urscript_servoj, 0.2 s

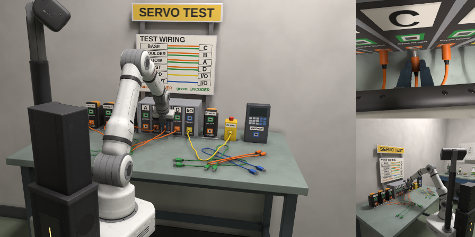R joints -14 26 100 5 27 -9, 668 163 59, 42 15 -90, 33 -94 0, 14. Torso joints 386. Base. Camera -670 -654 557, 84 47 -27, 49 -87 2
servoj([-0.2483, 0.4575, 1.7492, 0.0879, 0.4772, -0.1579])
rq_move(222)
set_torso([0.386])
set_base([0.000, 0.000, 0.0000])

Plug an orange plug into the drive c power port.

servoj([-0.2496, 0.4715, 1.7254, 0.0854, 0.4853, -0.1552])
rq_move(255)
